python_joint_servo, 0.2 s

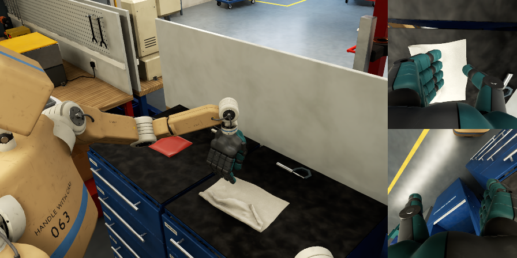R joints 56 16 62 19 -117 -80, 660 -242 179, 0 0 -100, 0 100 0, 156, tips 0 -96 181, 43 93 184, 14 93 184, -14 93 184, -43 93 184. L joints 24 49 78 -133 104 45, 513 534 80, 1 1 -100, 68 73 1, 51, tips 0 40 180, 43 -36 183, 14 -36 183, -14 -36 183, -43 -36 183. Torso joints 743. Camera 521 -673 1001, -10 85 -52, 99 7 -7
right.servo_j([0.985, 0.285, 1.087, 0.328, -2.042, -1.404])
right.gripper.move(0.156)
right.move_thumb(0.000, -0.096, 0.181)
right.move_index(0.043, 0.093, 0.184)
right.move_middle(0.014, 0.093, 0.184)
right.move_ring(-0.014, 0.093, 0.184)
right.move_little(-0.043, 0.093, 0.184)
left.servo_j([0.426, 0.849, 1.355, -2.329, 1.819, 0.783])
left.gripper.move(0.051)
left.move_thumb(0.000, 0.040, 0.180)
left.move_index(0.043, -0.036, 0.183)
left.move_middle(0.014, -0.036, 0.183)
left.move_ring(-0.014, -0.036, 0.183)
left.move_little(-0.043, -0.036, 0.183)
torso.move(0.743)

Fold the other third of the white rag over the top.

left.servo_j([0.424, 0.855, 1.345, -2.325, 1.814, 0.931])
